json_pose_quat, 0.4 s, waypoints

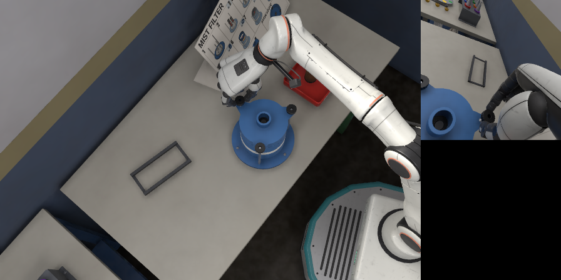R 655 -205 1069, 0 0 -100, 81 58 0, 10, tips 21 45 176, 22 89 178, 10 64 89, -15 61 79, -32 59 73. Camera 474 298 2308, 18 -27 -95, -95 -29 -9
{"arm": {"position": [0.655, -0.205, 1.069], "rotation": [0.001, -0.458, -0.889, 0.000], "gripper": 0.010, "thumb": [0.021, 0.045, 0.176], "index": [0.022, 0.089, 0.178], "middle": [0.010, 0.064, 0.089], "ring": [-0.015, 0.061, 0.079], "little": [-0.032, 0.059, 0.073]}}

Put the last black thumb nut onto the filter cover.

{"arm": {"position": [0.654, -0.205, 1.068], "gripper": 0.000, "thumb": [0.022, 0.061, 0.172], "index": [0.024, 0.074, 0.173], "middle": [0.010, 0.063, 0.089], "little": [-0.031, 0.059, 0.073]}}
